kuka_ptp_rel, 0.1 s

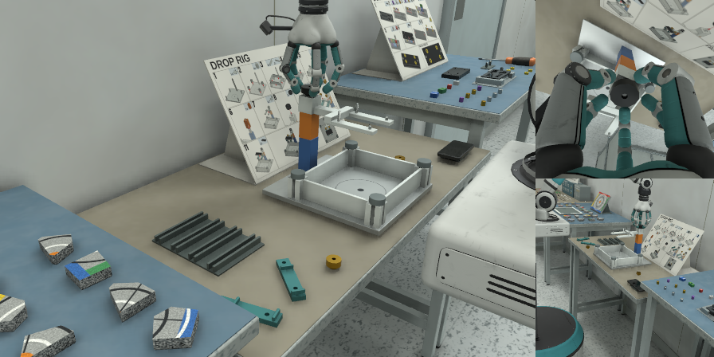R joints 21 26 93 0 61 97, 584 -206 223, 0 0 -100, -48 -88 0, 49, tips 0 -32 147, 31 -10 146, 19 26 147, -19 27 147, -31 -10 147. Torso joints 626. Base. Camera 36 642 471, 56 -71 -42, -79 -62 0

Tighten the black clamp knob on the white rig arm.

PTP_REL {A1 -0.06, A2 -0.13, A3 0.17, A4 -0.06, A5 -0.03, A6 -11.15}
GRIP(49.1)
